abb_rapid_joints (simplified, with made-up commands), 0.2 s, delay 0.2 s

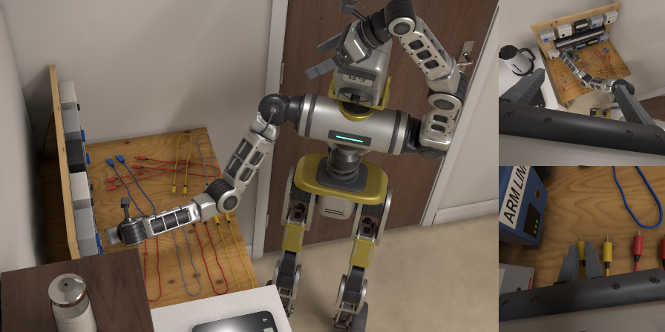R joints 36 18 42 57 -57 -96 88, 326 -625 19, -52 -47 -71, -67 74 0, 12. L joints 155 0 -85 36 -22 93 -25, 273 -103 735, 4 -75 -67, -99 6 -12, 110. Torso joints 472. Base. Camera 1516 1 1646, -69 -14 -71, -24 97 5
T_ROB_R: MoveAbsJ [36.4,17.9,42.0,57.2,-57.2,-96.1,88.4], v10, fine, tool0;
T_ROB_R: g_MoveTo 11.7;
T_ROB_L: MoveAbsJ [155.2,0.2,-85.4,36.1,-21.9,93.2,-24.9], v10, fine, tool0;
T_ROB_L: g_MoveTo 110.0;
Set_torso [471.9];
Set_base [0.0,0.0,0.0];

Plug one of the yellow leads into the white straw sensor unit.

T_ROB_R: MoveAbsJ [31.8,13.1,39.4,76.0,-57.6,-101.3,75.8], v400, fine, tool0;
T_ROB_R: g_MoveTo 0.3;
T_ROB_L: MoveAbsJ [155.2,0.3,-85.4,36.1,-21.9,93.2,-24.9], v10, fine, tool0;
Set_base [-0.1,0.0,0.0];
